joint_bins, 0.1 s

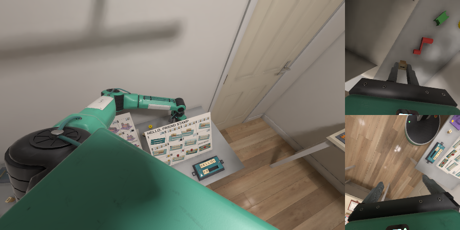R joints 48 77 -25 126 -82 115 -134, 407 -411 494, 0 0 -100, 0 100 0, 110. L joints 56 40 -85 86 64 -71 32, 578 237 84, 0 0 -100, 31 95 0, 23. Torso joints 837. Base. Head 29 52. Camera 121 35 822, 54 30 -79, 48 -88 0

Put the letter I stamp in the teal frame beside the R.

128 128 128 128 128 128 128 255 132 132 131 134 131 122 128 0 128 128 128 128 128 128
